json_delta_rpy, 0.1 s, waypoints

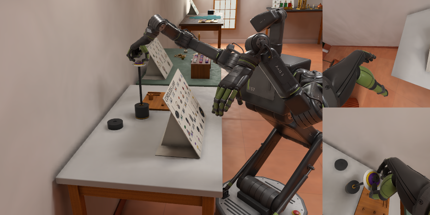R 496 -455 302, 0 0 -100, 65 -76 0, 21, tips 17 22 106, 17 71 107, 6 43 72, -9 39 62, -21 39 57. L 550 215 296, 0 0 -100, -100 0 0, 96, tips 15 12 123, 21 -106 124, 4 -106 125, -13 -107 122, -28 -104 102. Base. Camera 1267 873 708, -51 -76 -40, -82 57 -3

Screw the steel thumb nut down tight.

{"right": {"position": {"x": 0.5, "y": -0.1, "z": -1.9}, "rotation": {"roll": 0.1, "pitch": -0.1, "yaw": 37.5}, "grip": 0.20, "thumb": {"thumb_x": 0.2, "thumb_y": 2.7, "thumb_z": 0.0}, "index": {"index_x": -0.1, "index_y": -2.5, "index_z": 0.0}, "middle": {"middle_x": 0.0, "middle_y": -0.1, "middle_z": 1.2}, "ring": {"ring_x": -0.5, "ring_y": 0.6, "ring_z": 3.2}, "little": {"little_x": -0.3, "little_y": -0.1, "little_z": 1.6}}, "left": {"position": {"x": -0.6, "y": -0.7, "z": 0.4}, "rotation": {"roll": 0.0, "pitch": -0.1, "yaw": 0.0}}, "base": {"forward": -0.2, "left": -0.5, "turn_left": 0.0}}
